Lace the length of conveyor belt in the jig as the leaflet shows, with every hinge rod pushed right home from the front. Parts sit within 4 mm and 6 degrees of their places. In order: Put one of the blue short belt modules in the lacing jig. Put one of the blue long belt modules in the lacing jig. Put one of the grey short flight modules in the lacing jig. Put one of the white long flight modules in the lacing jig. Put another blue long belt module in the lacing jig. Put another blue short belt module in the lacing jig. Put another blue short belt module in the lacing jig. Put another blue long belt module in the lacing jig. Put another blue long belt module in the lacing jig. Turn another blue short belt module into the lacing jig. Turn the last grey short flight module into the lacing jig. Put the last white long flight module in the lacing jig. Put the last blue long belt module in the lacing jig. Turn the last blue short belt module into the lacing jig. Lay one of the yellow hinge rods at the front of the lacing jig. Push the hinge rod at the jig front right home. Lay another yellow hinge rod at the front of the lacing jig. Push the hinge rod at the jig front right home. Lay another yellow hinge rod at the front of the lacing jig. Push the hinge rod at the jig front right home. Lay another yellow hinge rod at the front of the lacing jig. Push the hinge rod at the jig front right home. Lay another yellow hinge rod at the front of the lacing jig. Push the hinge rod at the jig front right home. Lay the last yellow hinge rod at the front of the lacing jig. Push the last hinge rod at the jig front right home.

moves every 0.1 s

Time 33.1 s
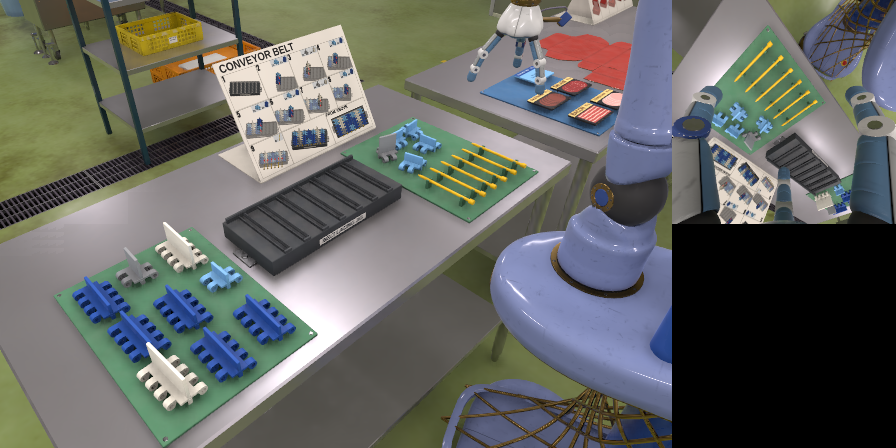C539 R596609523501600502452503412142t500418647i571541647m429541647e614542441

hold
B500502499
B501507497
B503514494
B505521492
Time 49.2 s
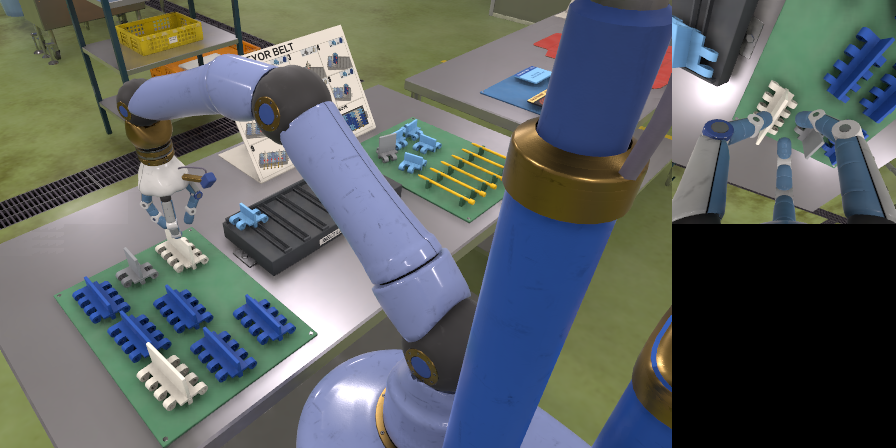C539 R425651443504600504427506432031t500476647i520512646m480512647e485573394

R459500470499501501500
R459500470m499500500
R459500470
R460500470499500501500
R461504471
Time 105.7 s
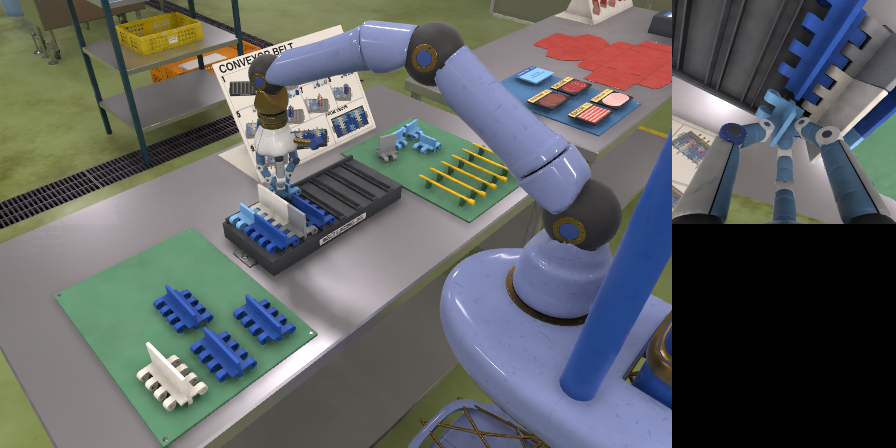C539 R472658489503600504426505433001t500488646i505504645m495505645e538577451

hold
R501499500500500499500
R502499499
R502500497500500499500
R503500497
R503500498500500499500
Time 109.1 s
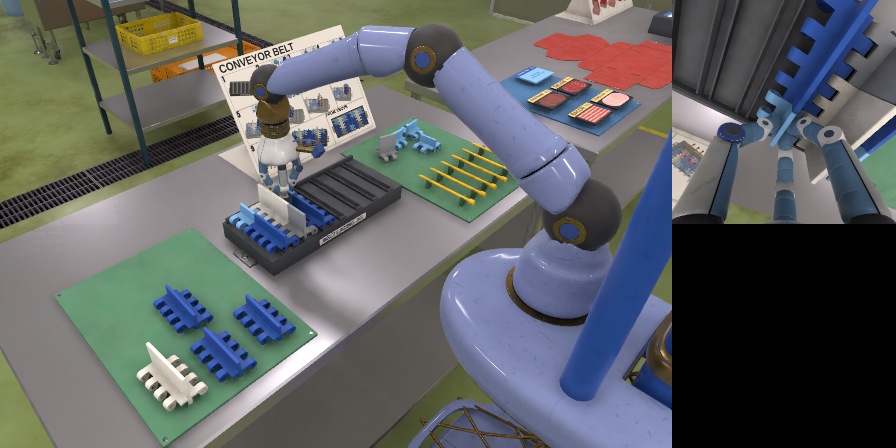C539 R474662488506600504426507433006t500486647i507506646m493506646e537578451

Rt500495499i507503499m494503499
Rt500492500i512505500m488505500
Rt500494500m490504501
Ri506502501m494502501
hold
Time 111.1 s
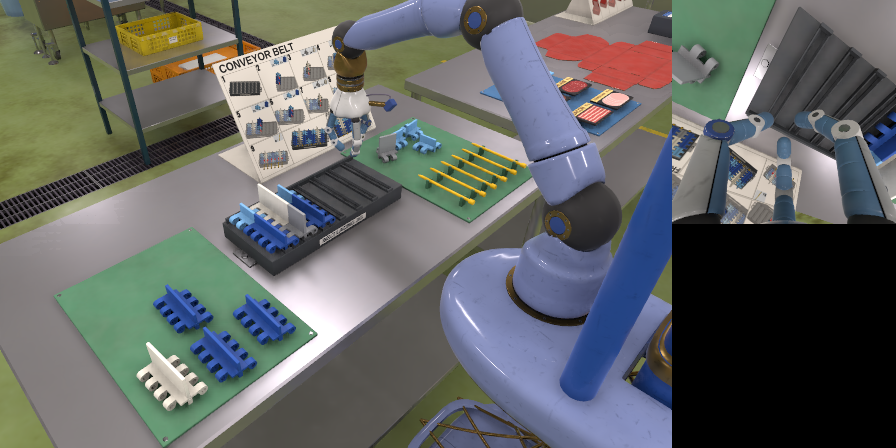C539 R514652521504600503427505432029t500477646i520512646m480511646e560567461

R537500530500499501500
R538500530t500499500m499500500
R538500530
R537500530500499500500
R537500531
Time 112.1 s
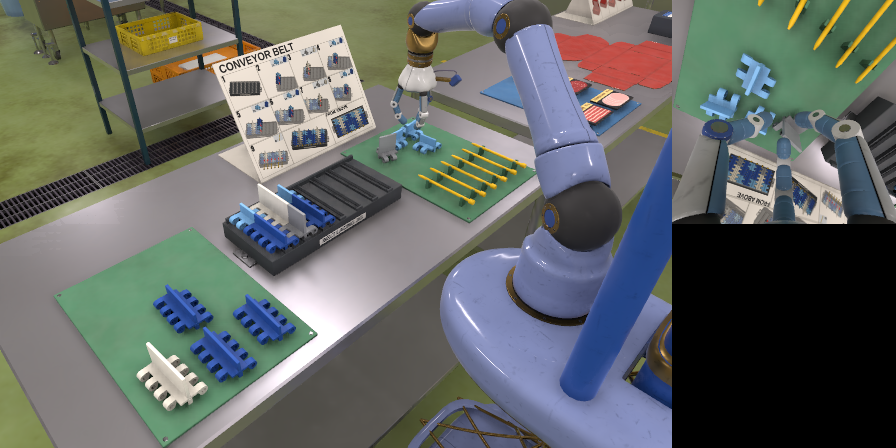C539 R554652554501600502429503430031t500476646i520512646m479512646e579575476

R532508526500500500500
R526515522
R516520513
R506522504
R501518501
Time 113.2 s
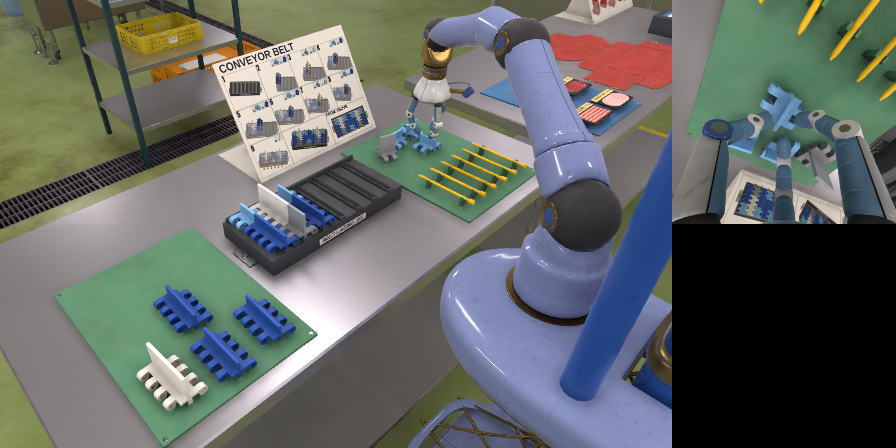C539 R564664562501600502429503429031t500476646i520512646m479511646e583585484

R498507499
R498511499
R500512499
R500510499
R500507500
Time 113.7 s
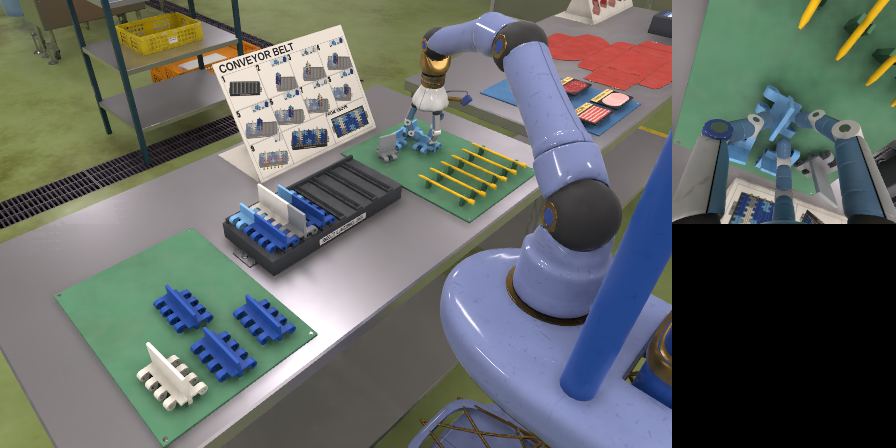C539 R563670562501600502430503429031t500476646i520512646m479511646e583587484

hold
hold
hold
R500500500t500504500i496498500m504498500
hold
Rt500504500m504498500
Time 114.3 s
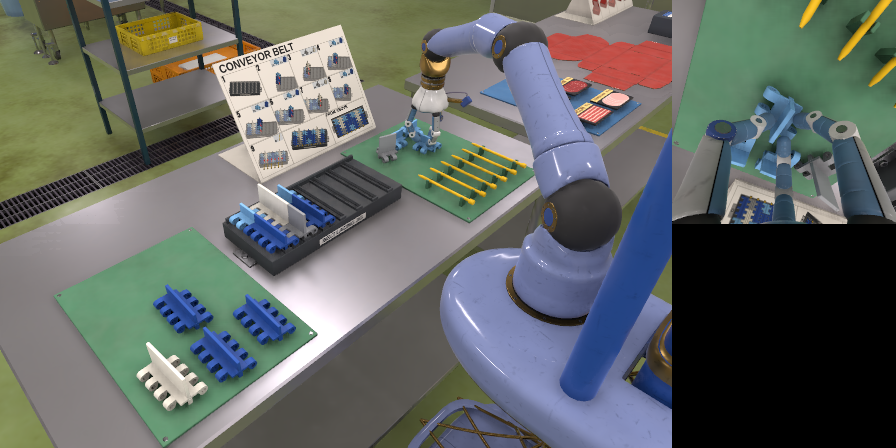C539 R563670562501600502430503429024t500480646i517510646m482510646e583587484

Rt500504500i496498500m504498500
Rt500504500i496498500m504498500
Rt500504500i496498500m504498500
Rt500504500i496497500m504498500
Rt500504500i496497500m504498500
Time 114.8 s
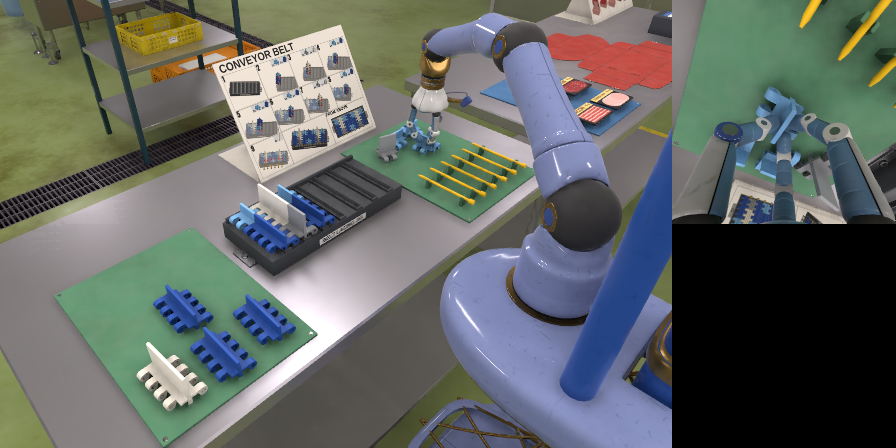C539 R563670562501600502430503429012t500486646i512507647m488507647e583587484

Rt500504500i496497500m504498500
Rt500499500i496497500m504497500
Ri501500500m505497500
Rm505497500
Ri501501500m505496500
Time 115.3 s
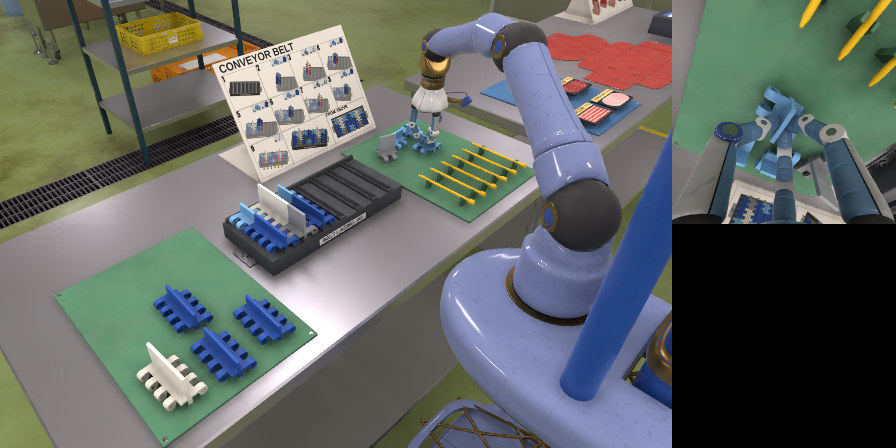C539 R563670562501600502430503429008t500485647i511506647m493505648e583587484

Rt500509496i488493494m510494493
Rt500517491i478487486m518488485
R500496500t500523487i473484479m524485478
R500490500
R500483500t500521488
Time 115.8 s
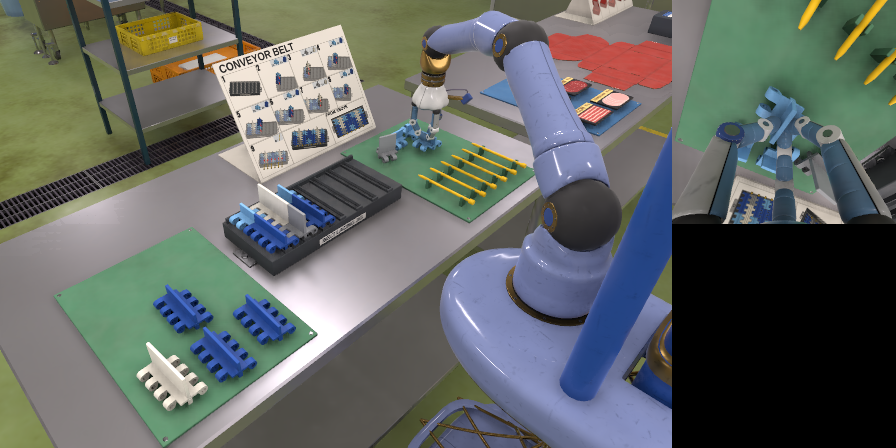C539 R563667562501600502430503429001t500488646i506504645m495503646e583587484

R500478500
R500474499
R498470498
R493472491
R484479480
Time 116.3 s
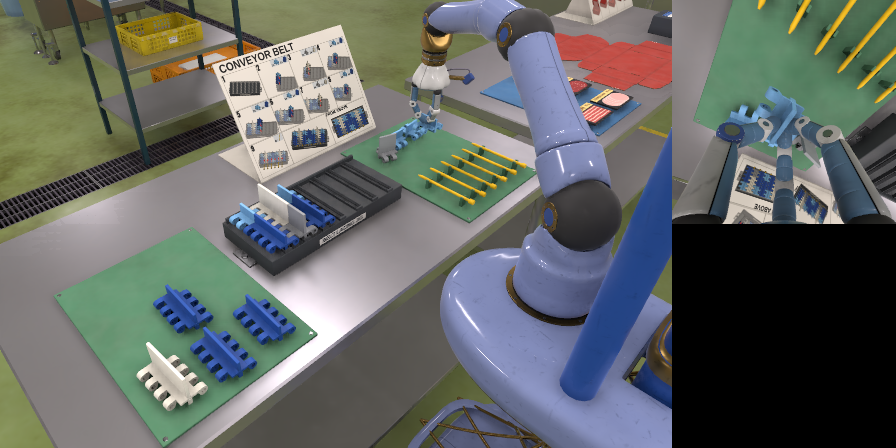C539 R561653559501600503430503429001t500488646i506504645m495503646e583581481

R477486470
R473494464
R472498463500501500500
R472499462
R472499462500501499500
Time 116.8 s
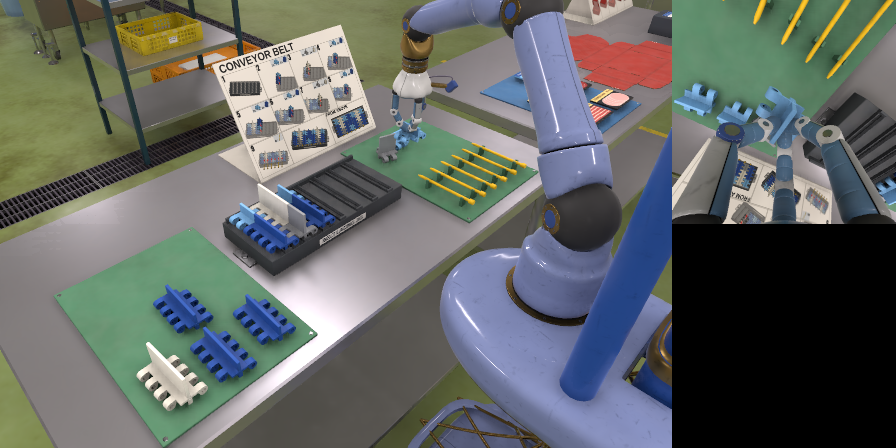C539 R547651539502600504429504430001t500488646i506504645m495503646e579566469

R472500463
R472500463
R472500463500501500500
R471499464
R471499464499501499500
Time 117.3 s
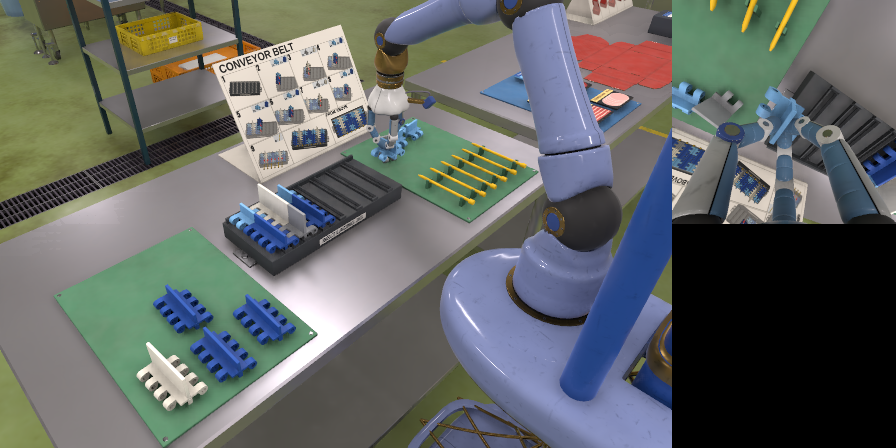C539 R531651519503600504428505431001t500487646i506504645m495503646e573559458

R472500464499501499500
R472500464500501500500
R472500463500501500500
R472499463
R473499464500501500500
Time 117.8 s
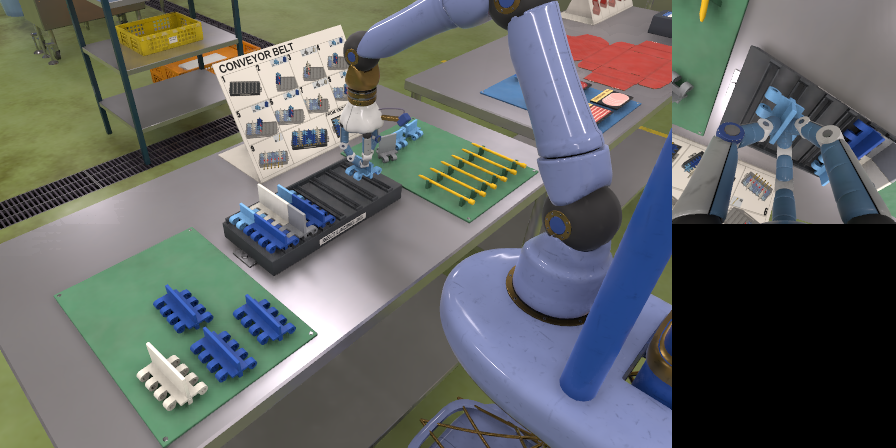C539 R516651499504600505427506432001t500487646i506504645m495503646e567555450

R473499464
R474499467
R477500469
R480502474
R483504478
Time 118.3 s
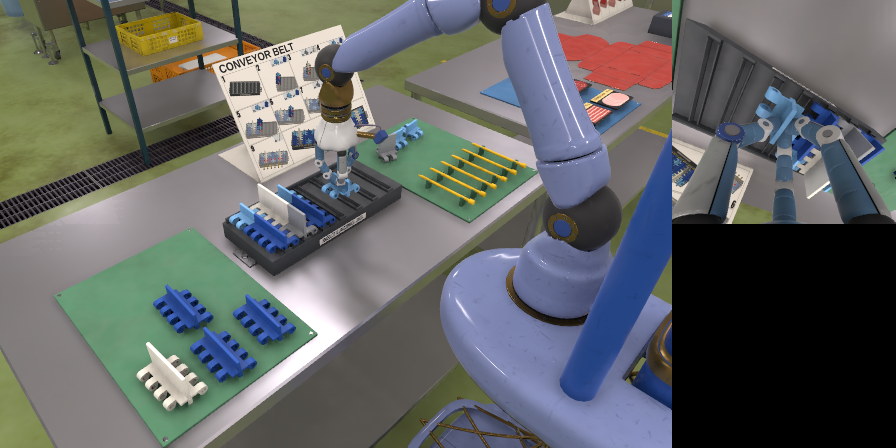C539 R504651483504600505426506433001t500487646i506504645m495503646e561555444

R487507484
R493511490
R497511495
R499509499
R500505501
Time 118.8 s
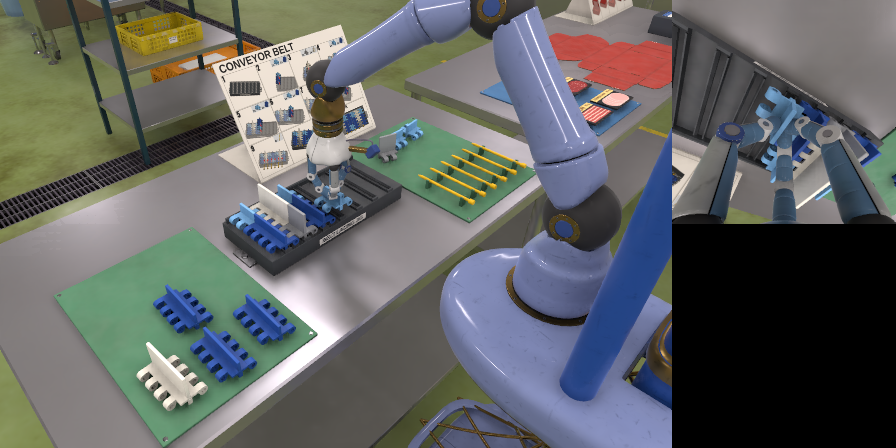C539 R500656478504600504426506433001t500487646i506504645m495503646e558556444

hold
R500500500
hold
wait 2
R500500500500499499500
R500501501499499499500
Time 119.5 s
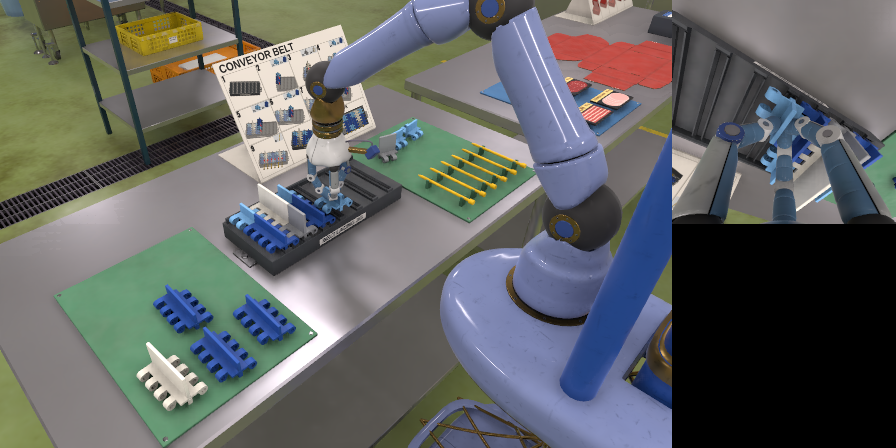C539 R500657478504600504427506432001t500487646i506504645m495503646e557557444

R500502501498499499500
hold
R500502500
R500502500
R500503500
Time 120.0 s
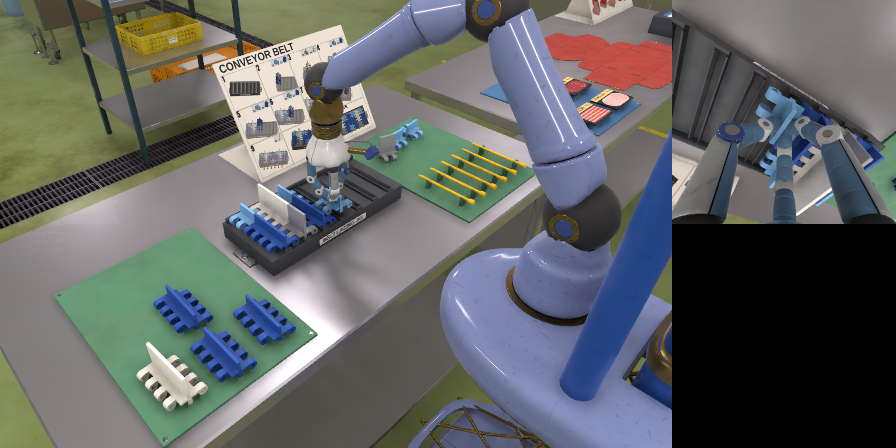C539 R500658479505600503427506431001t500487646i506504645m495503646e557558445

R500504500
R500504500
R500504500
R500504500
R500504500
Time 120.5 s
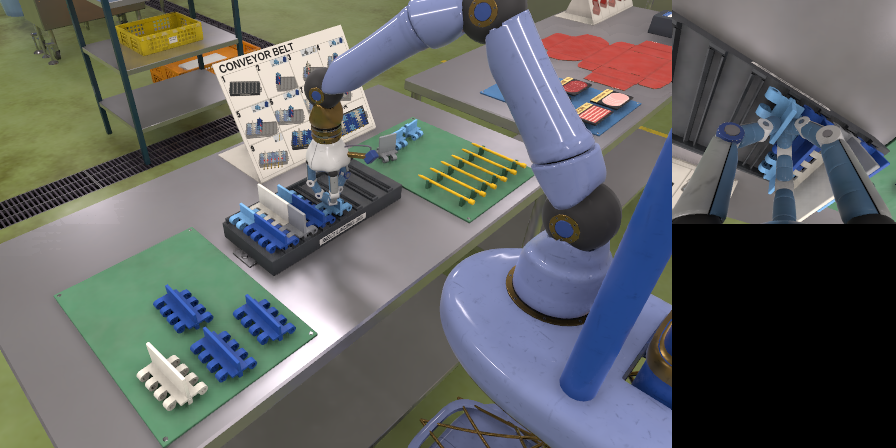C539 R500660479505600503427506431001t500487646i506504645m495503646e556559446

R501504500
R501504500
R500502500
hold
R500500500
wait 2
Rt500511495i487492492m513492491
Rt500501500i499500500m501500500
Rt500499500i501500500m499500500
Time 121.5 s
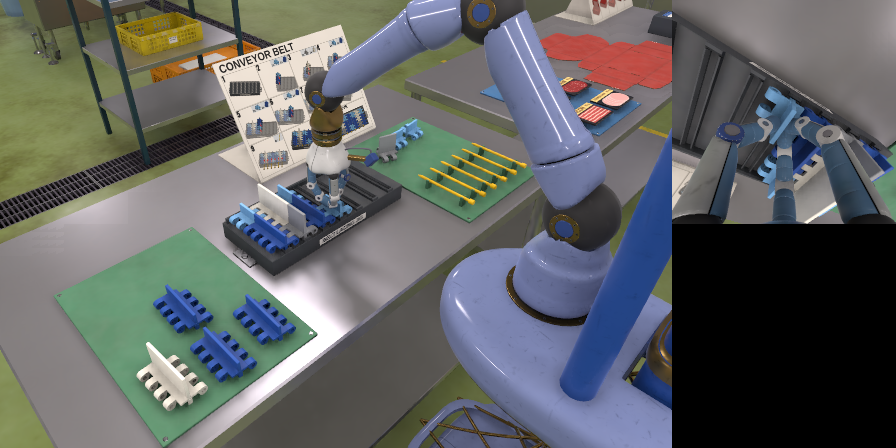C539 R500662478505600503427506431002t500487646i506504646m495504646e555559446

Rt500499499i501500499m499500499
Rt500498499i501500499m499500499
Rt500498499i502501499m498501499
Rt500491500i509505500m489506500
Rt500492501i510505501m487506501
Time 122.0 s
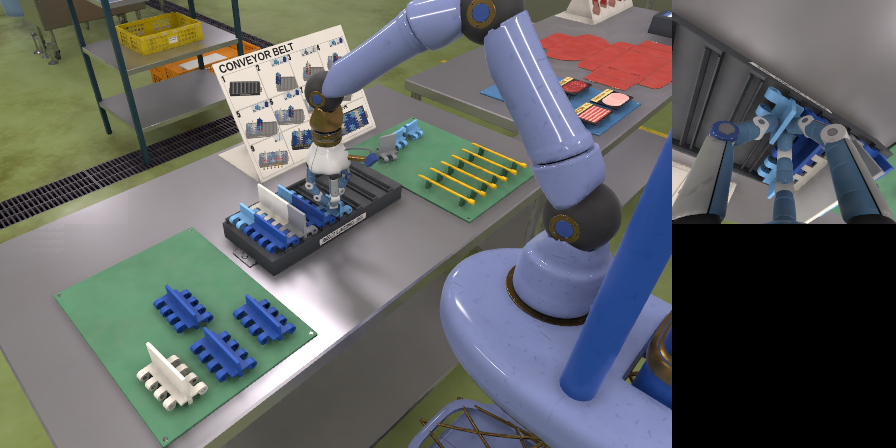C539 R500662478505600503427506431012t500482646i510507645m491506645e555559446

Rt500496501m490505501
Rt500501500m496502500
Rt500502500m499500500
hold
hold
R500491500
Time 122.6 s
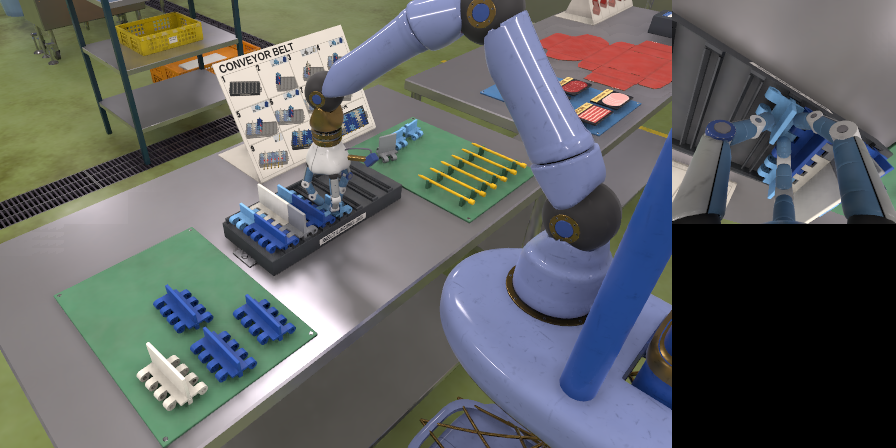C539 R500662479505600503427506431026t500479646i518511646m481511646e555559446

R500481500
R500473500
R499469498
R490473490500500500500
R479479480501500501500i501500500
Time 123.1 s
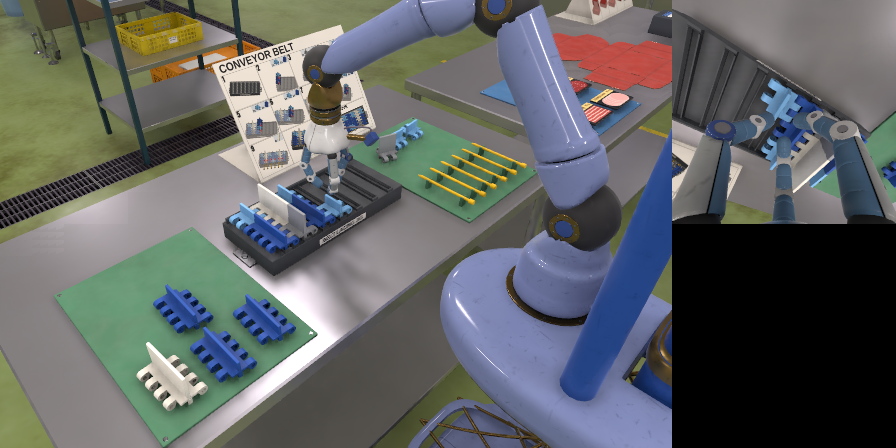C539 R498649477505600503427505432026t500479646i518511646m481511646e559555442

R470488472
R466496469501501502500t500499500m500501500
R465500468501501502500
R465500466501500502500i501501500m499501500
R465500465502500503500
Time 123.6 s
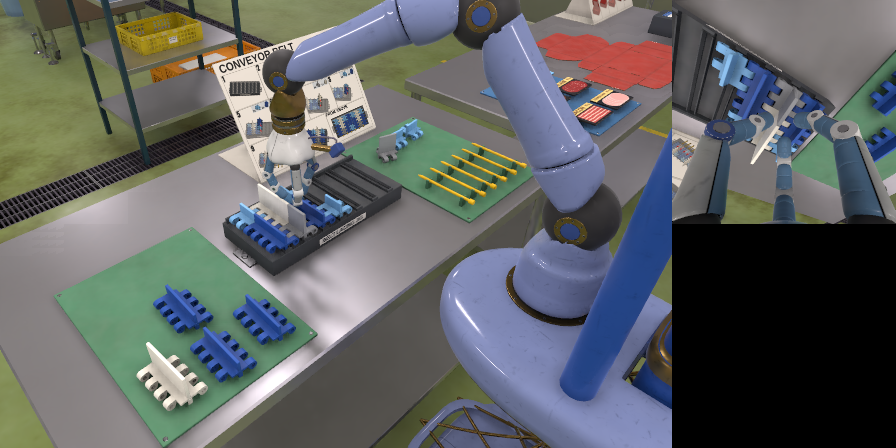C539 R481645460502600505427505432028t500478646i519511646m481511646e550558437

R465501466t500499500
R466500467501501502500
R465500467501501503500i501500500m499500500
R466500466501500503500
R465500466502500503500t500499500
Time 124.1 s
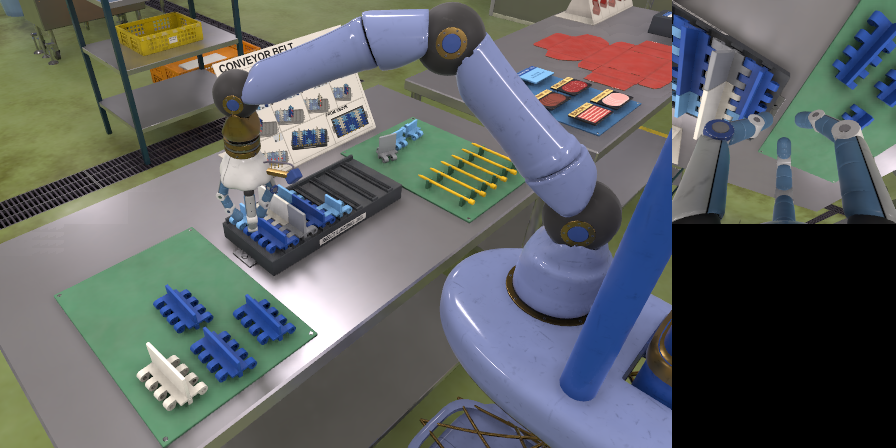C539 R462646441498600508426504433030t500477646i520511646m480512646e537565430

R465501467
R465501467501501503500
R465500467501501503500
R465500467502500503500
R465502467502500503500
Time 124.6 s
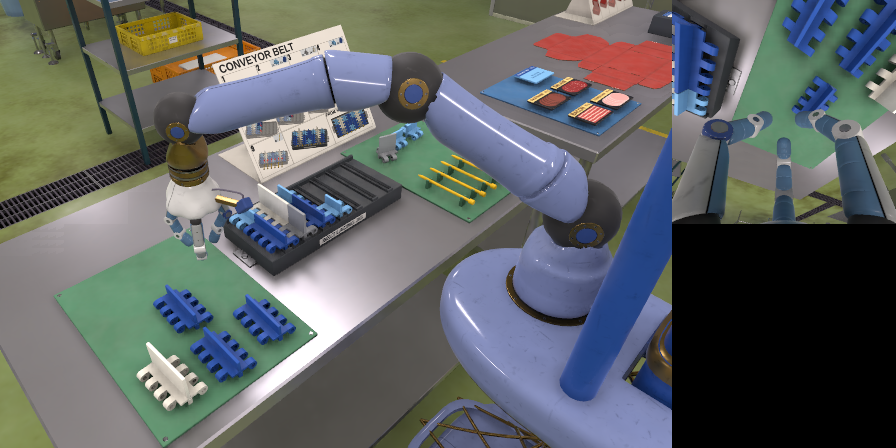C539 R443646423495599511425503434031t500476646i520511646m480512646e523580419

R467506469501500503500
R477519478501500502500
R487530488
R494531496
R498527499500500501500
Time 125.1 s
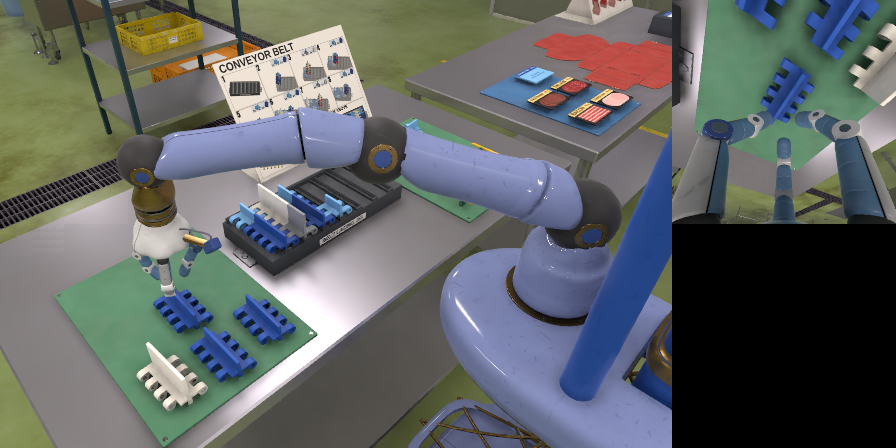C539 R432657412493599512425503434031t500476646i520511646m480512646e514597411

R500519500
R500513500
hold
hold
hold
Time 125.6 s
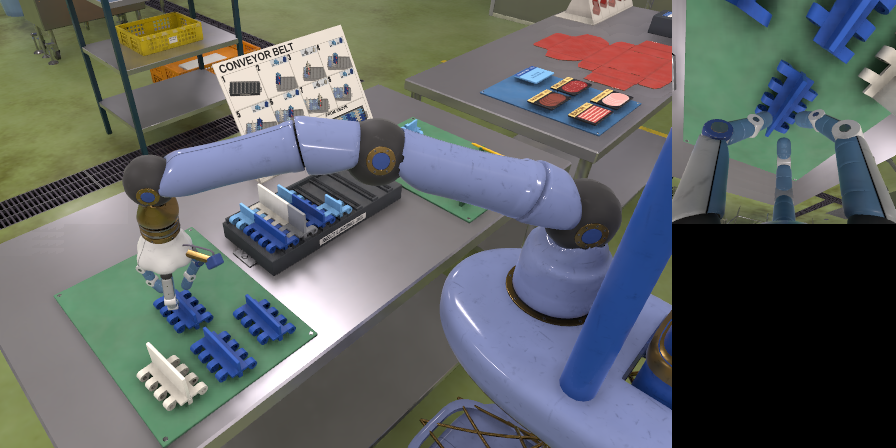C539 R432663412492599512425502434031t500476646i520511646m480512646e514598411

R500500500
hold
hold
R500504501
R500509501
R501512501
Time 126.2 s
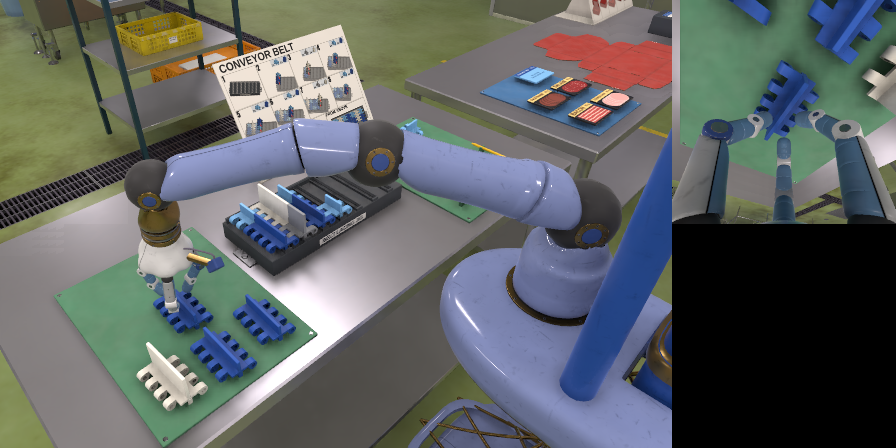C539 R432666413492599512425502434031t500476646i520511646m480512646e514599411

R501512501
R500510500
R500508500
hold
hold
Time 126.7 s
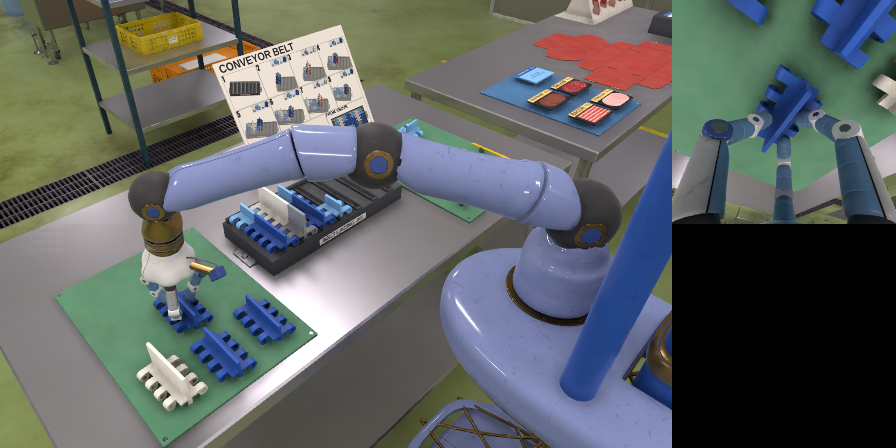C539 R432670413492599512425502434031t500476646i520511646m480512646e513600412

R500500500
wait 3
Rt500505500i496498500m504498500
hold
Rt500505500m504498500
Rt500505500i496498500m504498500
Rt500504500m504498500
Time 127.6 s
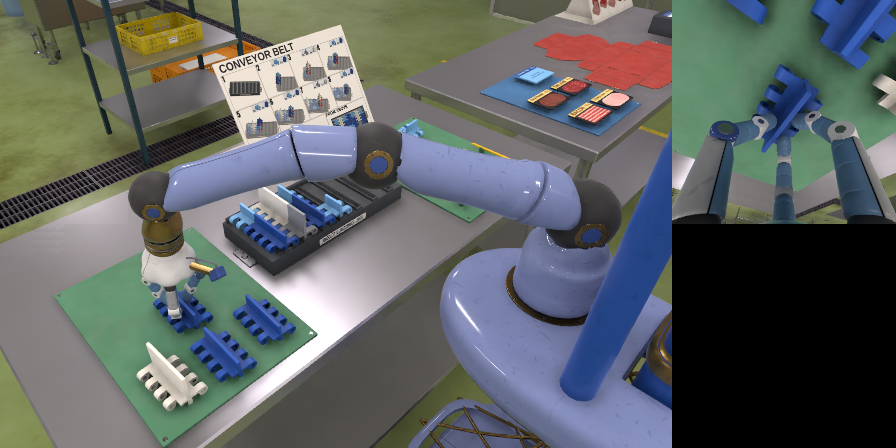C539 R432670413492599512425502434021t500482646i516509646m484509647e513600412

Rt500505500i496498500m504498500
Rt500505500i496498500m504497500
Rt500505500i496498500m504497500
Rt500501500i496498500m504497500
Rt500499500i498499500m505497500
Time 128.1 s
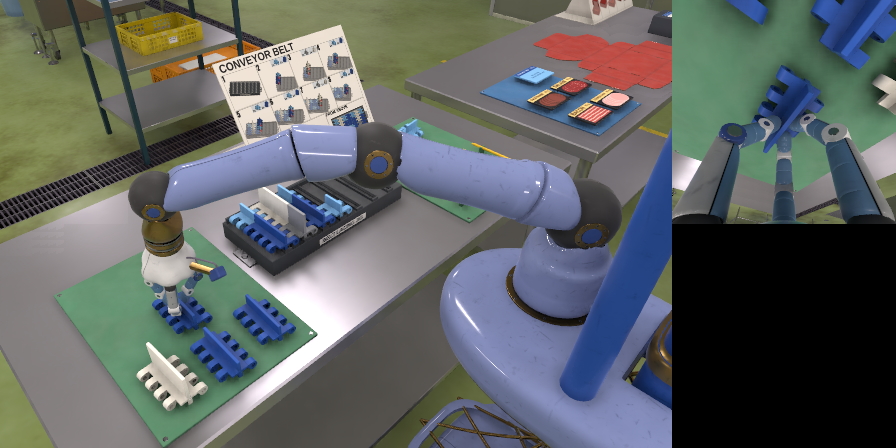C539 R432670413492599512425502434010t500487647i511507647m489507647e513600412

Ri501500500m506496499
Rt500506497i495496497m506496496
Rt500516492i484490490m514491489
Rt500523487i476486483m521486482
Rt500523486i478485482m521485482
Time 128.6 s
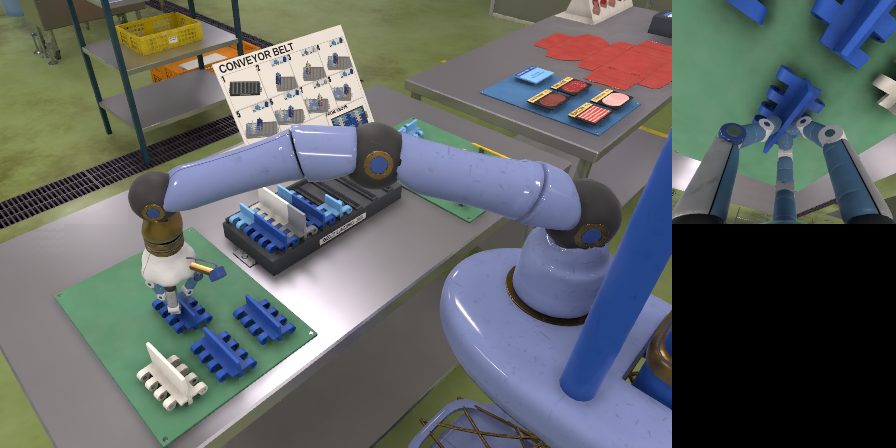C539 R432670413492599512425502434002t500489646i506505645m495505645e513600412

R500496500i480485483m521484482
R500490500i478485482m523485481
R501484500
R500479500
R500474500
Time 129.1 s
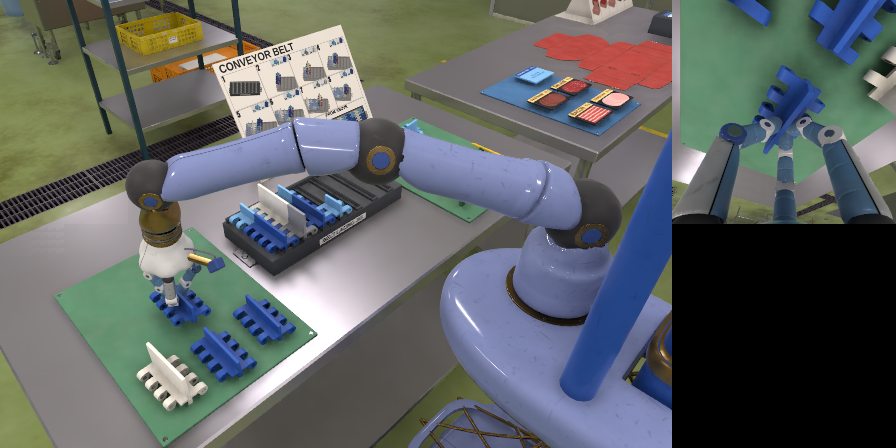C539 R432664413492599512425502434001t500489646i506505644m495505645e514598411

R500470500
R502466503
R506464509
R513467518
R519476527
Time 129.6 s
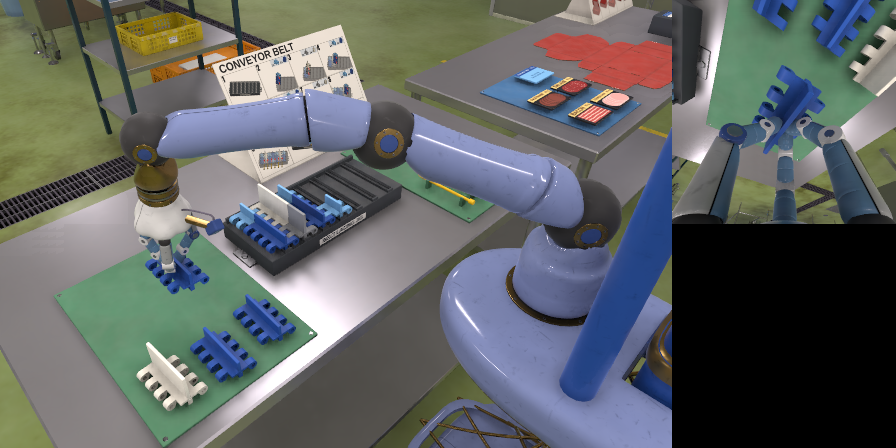C539 R435647417492599512425502434001t500489646i506505644m495505645e517590413

R523485533
R525493537500500499500t500521487m522485481
R526497538
R526499538501500499500
R526499538
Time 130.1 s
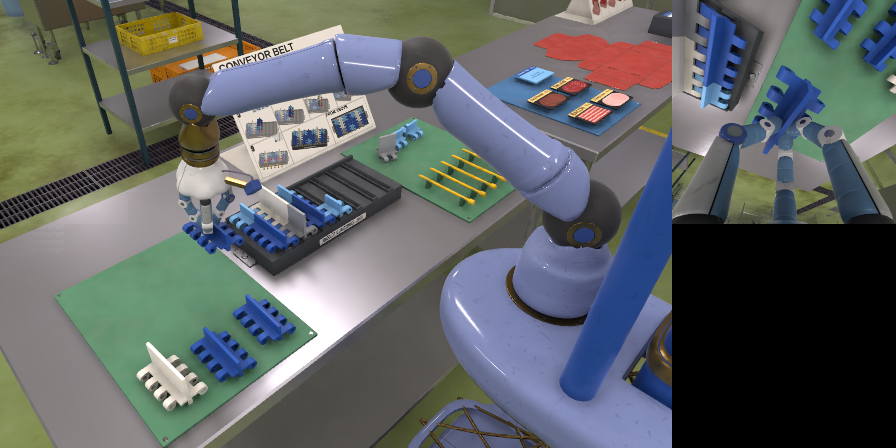C539 R448643436492599513425503434001t500489646i506505644m495505645e529573425

R526499538
R527499538500500499500
R526499537
R526500537501500499500
R526500537
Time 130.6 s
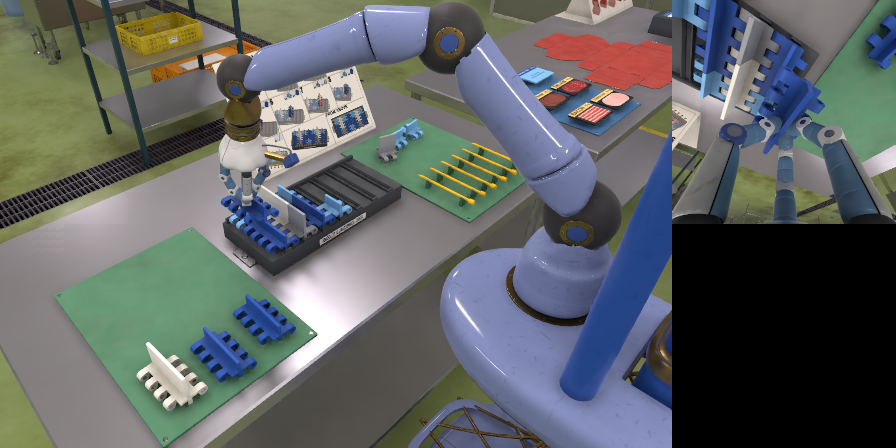C539 R462643457493599514425504434001t500489646i506505644m495505645e540564434

R526500537
R526499538500500499500
R526499538
R525499538501500499500
R525500537
